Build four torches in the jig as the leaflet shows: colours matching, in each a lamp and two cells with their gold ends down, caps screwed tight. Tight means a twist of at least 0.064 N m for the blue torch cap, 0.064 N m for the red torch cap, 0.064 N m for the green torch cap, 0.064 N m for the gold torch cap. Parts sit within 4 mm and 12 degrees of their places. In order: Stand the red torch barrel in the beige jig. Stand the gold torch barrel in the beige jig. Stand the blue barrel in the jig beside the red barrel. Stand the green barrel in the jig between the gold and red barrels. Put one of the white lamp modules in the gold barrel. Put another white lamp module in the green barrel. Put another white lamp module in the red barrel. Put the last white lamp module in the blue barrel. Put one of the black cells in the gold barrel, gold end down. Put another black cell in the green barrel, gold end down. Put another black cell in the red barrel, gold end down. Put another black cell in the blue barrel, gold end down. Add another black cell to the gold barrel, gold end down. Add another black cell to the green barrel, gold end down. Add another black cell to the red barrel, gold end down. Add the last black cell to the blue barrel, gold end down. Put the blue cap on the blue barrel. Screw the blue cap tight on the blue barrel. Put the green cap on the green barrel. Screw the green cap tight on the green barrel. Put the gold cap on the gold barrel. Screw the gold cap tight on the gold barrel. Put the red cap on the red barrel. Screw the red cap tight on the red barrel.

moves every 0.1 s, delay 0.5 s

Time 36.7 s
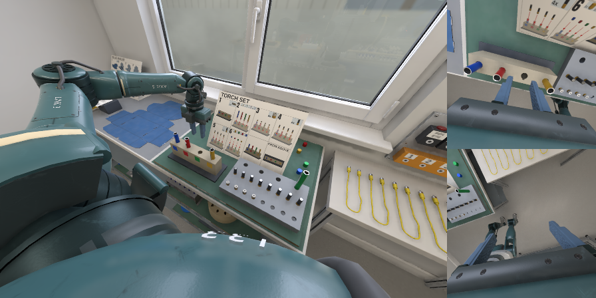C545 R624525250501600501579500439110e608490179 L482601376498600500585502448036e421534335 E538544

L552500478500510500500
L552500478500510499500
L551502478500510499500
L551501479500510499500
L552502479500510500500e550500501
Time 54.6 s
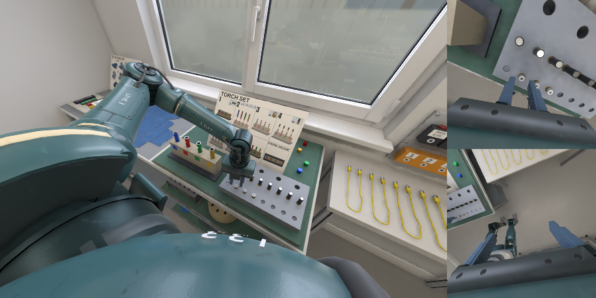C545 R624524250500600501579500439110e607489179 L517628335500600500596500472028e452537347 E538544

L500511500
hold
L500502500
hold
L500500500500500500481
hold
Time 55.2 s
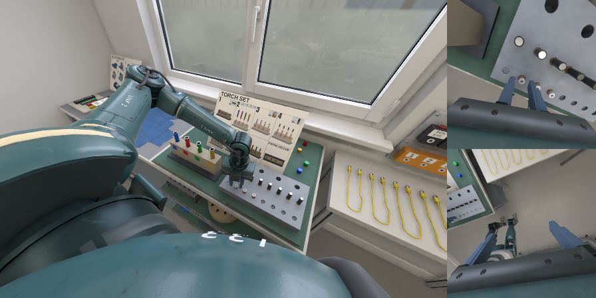C545 R624524250500600501579500439110e607489179 L517632335500600500596500472028e453539347 E538544

hold
hold
hold
L500500500500500500496
hold
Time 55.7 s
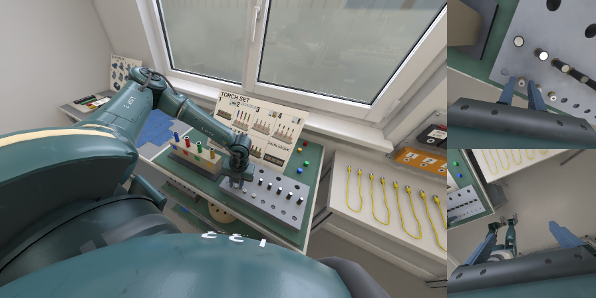C545 R624524250500600501579500439110e607489179 L517633335500600500596500472022e453540347 E538544

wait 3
L499491500
L496481501
L486471505
L475466509e464481493
L467465512
L463469514
L461473517
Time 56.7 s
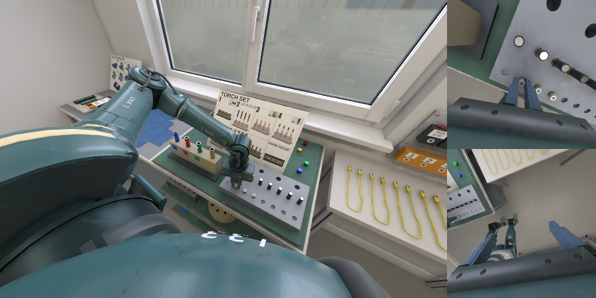C545 R624524250500600501579500439110e607489179 L517632335500600500596500472013e453539347 E538544

L463472522
L465474526
L467476531
L471479537
L475481541
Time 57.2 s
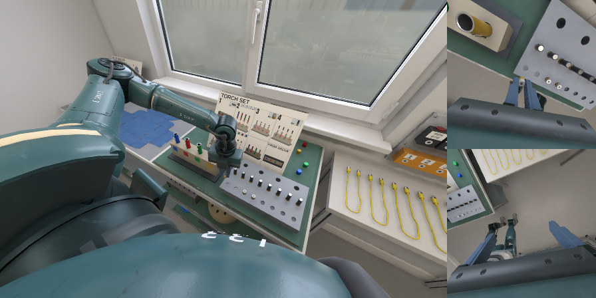C544 R624526250500600501579500439110e608490178 L501616341500600500596500472013e428534340 E538544

L478486543
L482491541
L488499531
L493505519
L497506509
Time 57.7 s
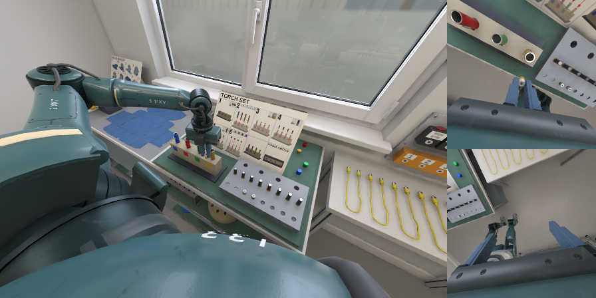C544 R624526250500600501579500439110e608490178 L485604354500600500596499472013e415535332 E538544

hold
hold
hold
L500505501
L499510501
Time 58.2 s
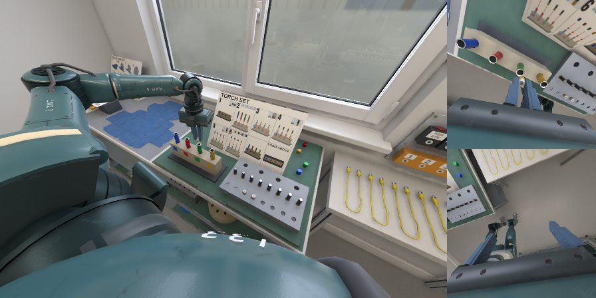C545 R624526250500600501579500439110e608490178 L477601371500600499596500472013e414535331 E538544

L499512501
L500511500
L500510500
L500509500
L500506500
hold
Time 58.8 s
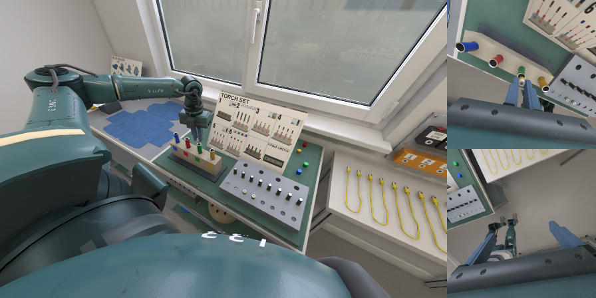C545 R624526250500600501579500439110e608490178 L476604373500600500596500472013e415535332 E538544

hold
hold
L500500500500500500515
hold
hold
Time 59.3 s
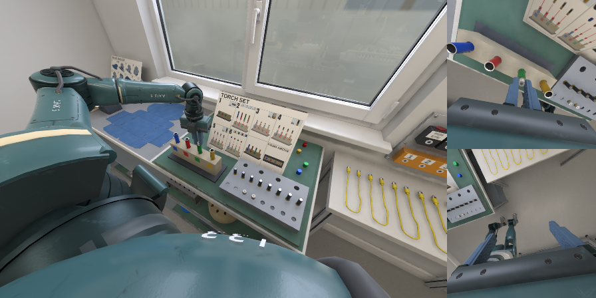C545 R624526250500600501579500439110e608490178 L476609373500600500596500472013e416536332 E538544

hold
hold
hold
L503494493
L508489484
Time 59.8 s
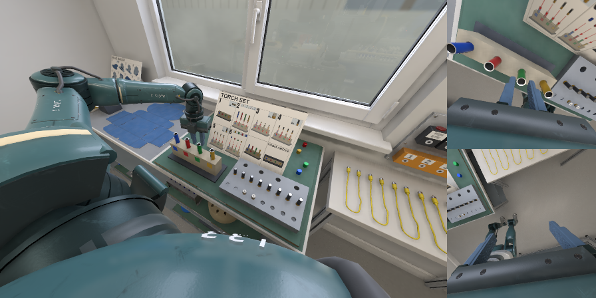C545 R624526250500600501579500439110e608490178 L476609373500600500596500472028e416536332 E538544

L515490470e499496498
L521496459e501494500
L527501455
L530505456
L533510458
L536512462
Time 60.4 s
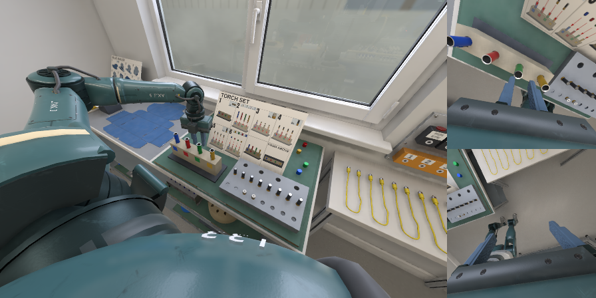C544 R624526250500600501579500439110e608490179 L480605366500600500596500472028e415535332 E538544

L540515467
L543517471
L544521476e553499519
L543524480e555503515
L540529484e554510510
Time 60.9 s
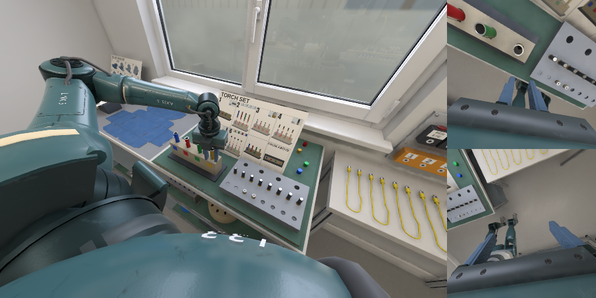C545 R624525250501600501579500439110e607489179 L496608344499600500596501472028e425532338 E538544

L536532488
L523528493
L511521497
L503512499
hold
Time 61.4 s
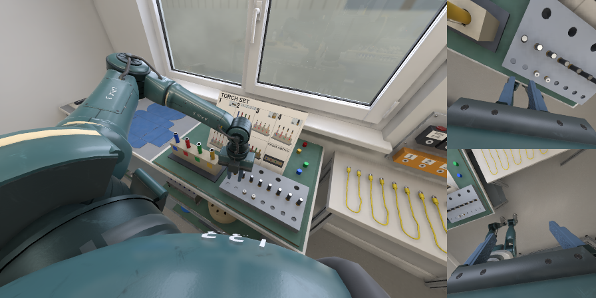C544 R624526250501600501579500439110e607489179 L517618333499600500596500472028e447532346 E538544

hold
hold
L500505501
L500511502
L500513501
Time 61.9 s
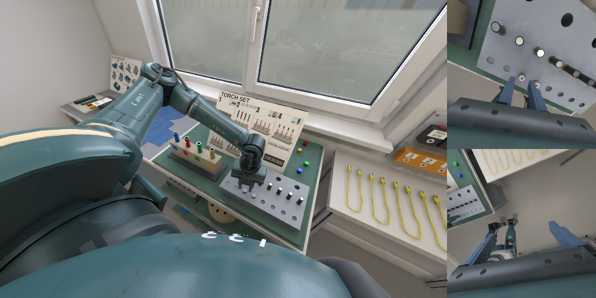C545 R624524250501600501579500439110e607489179 L525629330500600500596500472028e462538347 E538544

L500511500
L500507500
L500503500
hold
L500499500500500500481
hold
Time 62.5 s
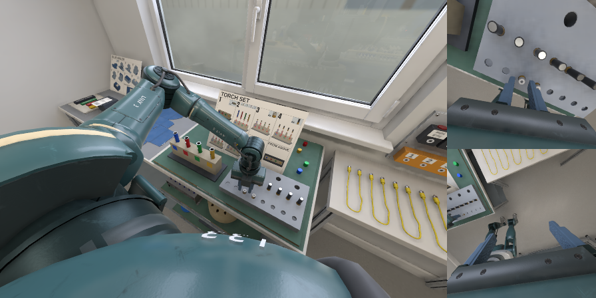C545 R624525250500600501579500439110e607489179 L525633330500600500596500472028e463540347 E538544

L500500500
hold
hold
hold
L498491501500500500496
